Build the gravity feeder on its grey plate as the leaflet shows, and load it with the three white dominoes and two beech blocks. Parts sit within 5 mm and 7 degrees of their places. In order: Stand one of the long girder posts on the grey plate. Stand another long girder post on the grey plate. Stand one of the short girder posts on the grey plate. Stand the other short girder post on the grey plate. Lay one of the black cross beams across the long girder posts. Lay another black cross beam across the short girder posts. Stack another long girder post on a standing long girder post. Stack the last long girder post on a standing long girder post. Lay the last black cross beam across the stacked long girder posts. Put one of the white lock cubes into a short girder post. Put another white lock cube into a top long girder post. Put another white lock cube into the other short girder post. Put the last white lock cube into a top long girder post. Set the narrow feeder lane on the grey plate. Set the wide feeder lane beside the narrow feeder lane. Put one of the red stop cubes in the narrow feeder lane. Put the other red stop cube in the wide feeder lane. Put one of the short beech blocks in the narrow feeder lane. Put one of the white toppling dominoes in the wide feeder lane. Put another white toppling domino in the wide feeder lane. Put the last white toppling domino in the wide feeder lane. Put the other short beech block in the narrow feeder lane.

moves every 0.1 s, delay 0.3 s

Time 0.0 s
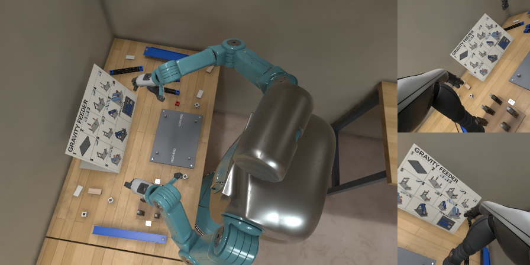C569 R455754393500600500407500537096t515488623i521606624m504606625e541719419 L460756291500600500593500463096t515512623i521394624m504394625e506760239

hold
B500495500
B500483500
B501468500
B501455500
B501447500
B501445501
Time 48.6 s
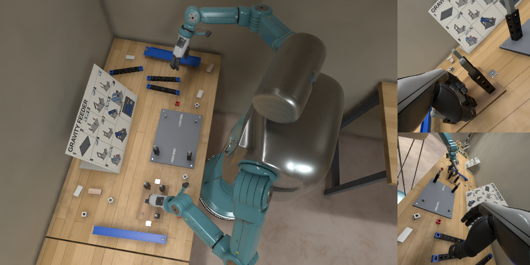C569 R489769443500600500444500417060t515509625i521584626m504584625e570717462 L468815287499600500599501484040t515481624i521426625m505425625e544747235

Lt500495500i500505500m500504500
Li500505500
Lt500496500i500505500m500504501
Lt500496500i500505500m500504501
Lt500496500i500505500m500505500
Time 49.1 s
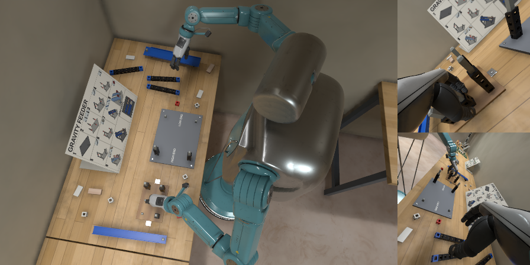C569 R489769443500600500444500417060t515509625i521584626m504584625e570717462 L468816287499600500599501484036t515478624i521429625m505427625e544748235

Lt500496500i500505500m500506500
Lt500495500i500505500m500506500
Lt500495500i500505500m500505500
Lt500500499i500501500m500506500
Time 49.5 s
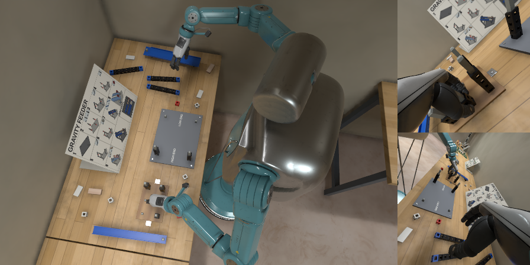C569 R489769443500600500444500417060t515509625i521584626m504584625e570717462 L468816287499600500599501484025t515473624i521435625m505432626e544748235

Lt500498499i500502499m500501499
Lt500493499i500504499m500501499
Lt501489497i500506498m500502498
Lt501488497i500507498m500503499
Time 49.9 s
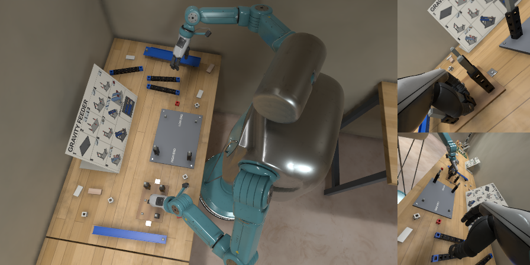C569 R489769443500600500444500417060t515509625i521584626m504584625e570717462 L468815287499600500599501484018t515471625i521439626m505438626e544748235

hold
Li499508498m500504499
L500497500
L500492500
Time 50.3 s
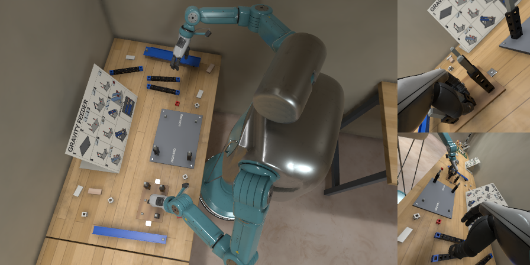C569 R489769443500600500444500417060t515509625i521584626m504584625e570717462 L468815287499600500599501484016t515469624i521439625m505438625e544748235

L500489500
L500489500
L500487501
L500482501
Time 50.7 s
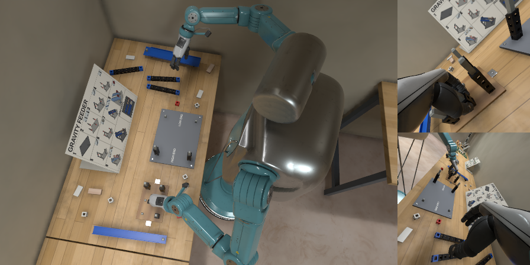C569 R489769443500600500444500417060t515509625i521584626m504584625e570717462 L468814287499600501599501484016t515469624i521439626m504438625e544747234

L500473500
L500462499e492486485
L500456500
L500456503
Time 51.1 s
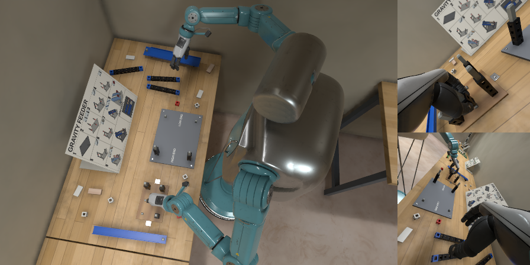C569 R489769443500600500444500417060t515509625i521584626m504584625e570717462 L468808288499600501599501484016t515469624i521439626m504438625e543746232

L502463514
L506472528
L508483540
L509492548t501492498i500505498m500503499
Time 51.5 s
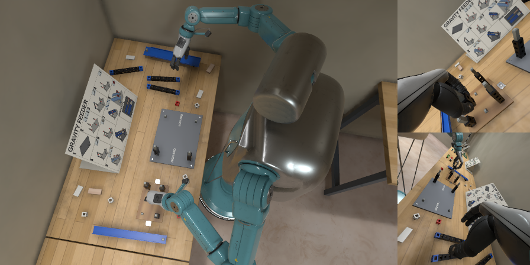C569 R489769443500600500444500417060t515509625i521584626m504584625e570717462 L468791288499600501599501484016t515469624i521439626m504438625e540740227

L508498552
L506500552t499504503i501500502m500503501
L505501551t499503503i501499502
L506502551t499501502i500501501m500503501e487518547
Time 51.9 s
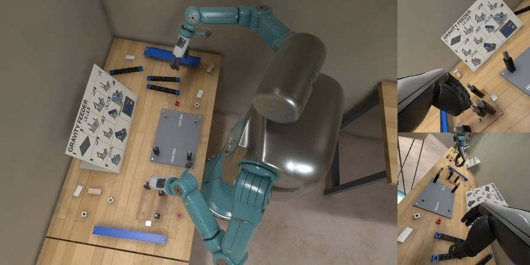C569 R489769443500600500444500417060t515509625i521584626m504584625e570717462 L472783303499600500599501484000t516460622i520447624m505442624e535749238

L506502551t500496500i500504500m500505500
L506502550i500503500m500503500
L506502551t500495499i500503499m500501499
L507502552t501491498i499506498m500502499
